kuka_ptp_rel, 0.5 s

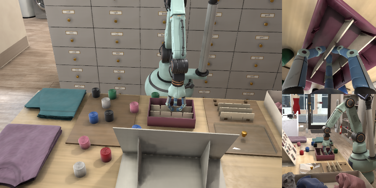R joints -7 5 131 -3 37 8, 308 36 41, -5 -2 -100, 100 2 -5, 18, tips 0 -19 146, 13 8 145, -14 8 145. Torso joints 180. Base. Camera 1454 -8 822, -85 -10 -52, -11 99 -1

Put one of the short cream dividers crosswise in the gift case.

PTP_REL {A1 -0.15, A2 -1.01, A3 -0.42, A4 0.06, A5 1.41, A6 0.05}
GRIP(23.3)
SET_thumb({thumb_x 0.0, thumb_y 0.0, thumb_z 1.0})
SET_index({index_x 1.2, index_y 0.2, index_z 0.4})
